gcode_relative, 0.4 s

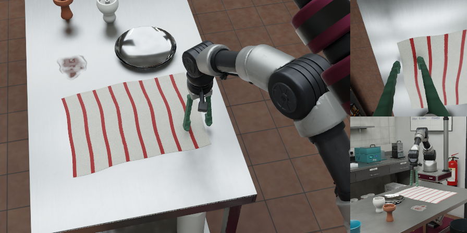R 596 258 932, 0 0 -100, -8 100 0, 50. Camera -240 503 2044, 61 -13 -78, -21 -98 0

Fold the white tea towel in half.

G91 G1 X-1.4 Y3.6 Z-8.5
